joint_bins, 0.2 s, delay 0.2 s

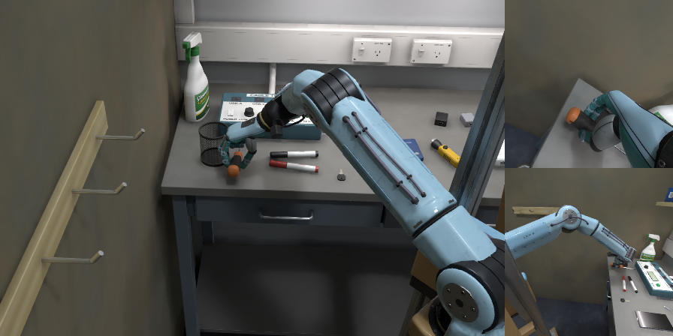R joints 94 65 -27 68 86 60 -108, 104 -820 44, 15 -7 -99, 65 -74 16, 23, tips 16 28 124, 23 67 125, 5 66 126, -9 40 58, -21 39 53. Torso joints 697. Camera 963 210 1064, -53 -59 -61, -75 67 0

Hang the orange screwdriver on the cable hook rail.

123 118 120 132 122 134 143 21 128 128 128 128 128 128 128 128 128 128 128 128 128 128 128 128
